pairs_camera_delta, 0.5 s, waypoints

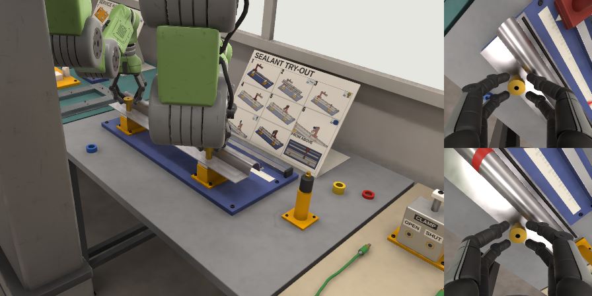R -34 -12 1160, -5 87 49, 100 4 2, 26, tips 19 -21 146, 18 21 146, -18 20 146, -18 -22 146. L -307 -165 1407, -5 87 49, 100 1 8, 27, tips 19 22 146, 18 -22 146, -18 -23 146, -18 22 147. Base. Camera 693, 5 -87 -49

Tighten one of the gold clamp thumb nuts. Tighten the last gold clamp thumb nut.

R: position x=+1 y=+0 z=-1 rotation rx=+2.8 ry=-54.6 rz=-30.7 grip=+1 thumb thumb_x=+0 thumb_y=+0 thumb_z=+1 index index_x=+0 index_y=+1 index_z=+1 middle middle_x=+0 middle_y=+1 middle_z=+0 ring ring_x=+0 ring_y=+0 ring_z=+1 | L: position x=+0 y=+0 z=+0 rotation rx=+3.2 ry=-54.7 rz=-30.3 grip=-1 thumb thumb_x=+0 thumb_y=+0 thumb_z=+1 index index_x=+0 index_y=+1 index_z=+0 middle middle_x=+0 middle_y=+0 middle_z=+0 ring ring_x=+0 ring_y=+0 ring_z=+0 | base forward=+0 left=+0 turn_left=+0.0
